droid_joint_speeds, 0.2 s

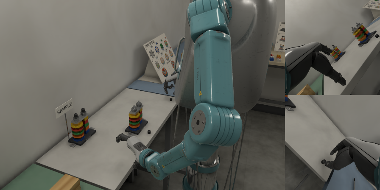R joints -32 53 -14 101 8 -21 44, 257 -395 55, 0 0 -100, 100 5 0, 16, tips 15 25 124, 16 69 126, 6 43 74. L joints -20 48 -40 86 35 37 -5, 274 250 82, 55 -33 -77, -66 40 -64, 96, tips 15 12 123, 21 -106 124, 4 -106 125. Torso joints 503. Base. Camera -36 970 710, 30 -85 -44, -94 -33 0

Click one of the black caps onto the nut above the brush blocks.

[0.13, -0.10, -0.11, -0.24, -0.02, 0.13, -0.06, 0.83, 0.000, 0.000, 0.000, 0.000, 0.000, 0.000, 0.000, 0.000, 0.000, 0.00, 0.00, 0.00, 0.00, 0.00, -0.01, 0.00, 0.00, 0.000, 0.000, 0.000, 0.000, 0.000, 0.000, 0.000, 0.000, 0.000, 0.000, 0.000, 0.000, 0.00]
